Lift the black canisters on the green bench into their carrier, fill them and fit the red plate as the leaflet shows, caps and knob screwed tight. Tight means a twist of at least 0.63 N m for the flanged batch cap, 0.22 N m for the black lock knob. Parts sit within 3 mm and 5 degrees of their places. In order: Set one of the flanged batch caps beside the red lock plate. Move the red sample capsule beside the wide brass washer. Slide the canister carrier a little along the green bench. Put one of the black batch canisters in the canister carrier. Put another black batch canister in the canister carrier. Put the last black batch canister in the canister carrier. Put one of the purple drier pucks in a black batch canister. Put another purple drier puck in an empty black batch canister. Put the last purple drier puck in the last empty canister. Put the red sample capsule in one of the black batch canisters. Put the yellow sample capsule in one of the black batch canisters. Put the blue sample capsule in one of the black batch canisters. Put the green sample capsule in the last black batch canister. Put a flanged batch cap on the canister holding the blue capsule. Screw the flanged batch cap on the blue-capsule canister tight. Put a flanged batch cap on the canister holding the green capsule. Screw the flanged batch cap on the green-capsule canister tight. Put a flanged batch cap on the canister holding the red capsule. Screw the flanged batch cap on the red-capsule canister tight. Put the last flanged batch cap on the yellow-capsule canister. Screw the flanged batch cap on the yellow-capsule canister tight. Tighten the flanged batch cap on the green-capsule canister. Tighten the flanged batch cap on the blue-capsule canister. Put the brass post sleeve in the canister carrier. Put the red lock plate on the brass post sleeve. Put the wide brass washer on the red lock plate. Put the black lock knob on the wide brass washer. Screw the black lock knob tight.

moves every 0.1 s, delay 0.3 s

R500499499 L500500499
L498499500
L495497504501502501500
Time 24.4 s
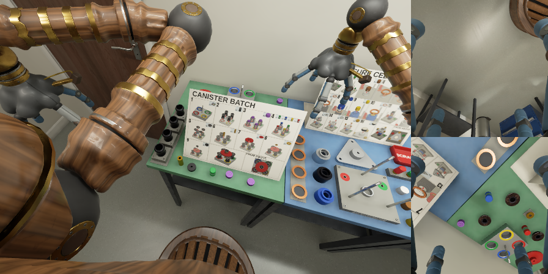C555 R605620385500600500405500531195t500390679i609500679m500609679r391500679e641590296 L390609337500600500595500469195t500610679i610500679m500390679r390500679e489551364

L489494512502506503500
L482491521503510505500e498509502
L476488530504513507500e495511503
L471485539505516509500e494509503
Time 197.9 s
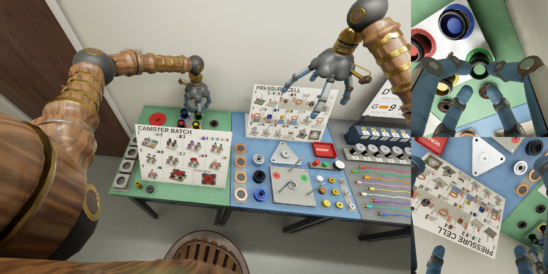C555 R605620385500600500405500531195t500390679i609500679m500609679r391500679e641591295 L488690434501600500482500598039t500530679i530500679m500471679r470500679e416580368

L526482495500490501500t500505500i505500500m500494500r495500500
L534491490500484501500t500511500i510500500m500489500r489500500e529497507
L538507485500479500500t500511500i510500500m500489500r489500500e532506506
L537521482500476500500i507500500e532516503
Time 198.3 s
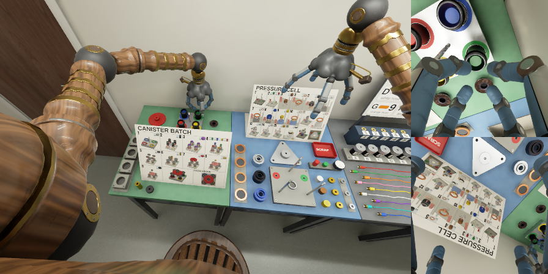C555 R605620384500600500405500531195t500390679i609500679m500609679r391500679e641591295 L495685433500600500473500596042t500531679i531500679m500470679r469500679e420577369

L529529483500477500500t500502500e529522501
L519530486500483500500e523522499
L509523490500490500500
L503509495
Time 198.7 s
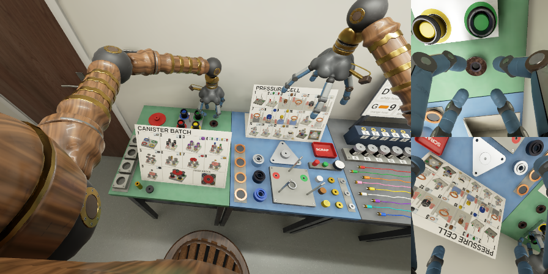C555 R605621385500600500405500531195t500390679i609500679m500609679r391500679e641591295 L510693427500600500442500582063t500541679i541500679m500459679r459500679e431582371

L500501498
hold
hold
hold
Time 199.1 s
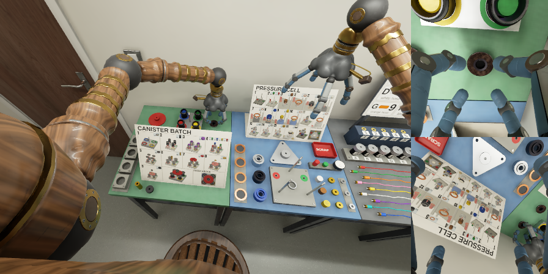C555 R605620384500600500405500531195t500390679i609500679m500609679r391500679e641591295 L513700424499600499435500576063t500541679i541500679m500459679r459500679e434585370

L499499499500499500500
hold
hold
hold
L498507498501501500500
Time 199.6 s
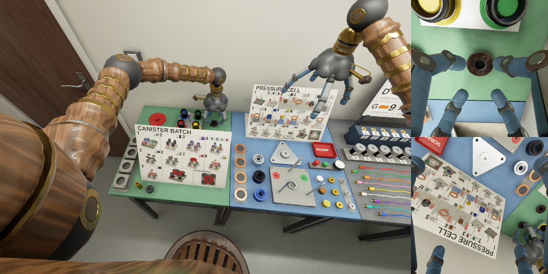C555 R605620384500600500405500531195t500390679i609500679m500609679r391500679e641591295 L512700425500600499435500576063t500541679i541500679m500459679r459500679e434585370

L498516498
L498521499
L499521499
L500518499e511513497
L500513499e510509498
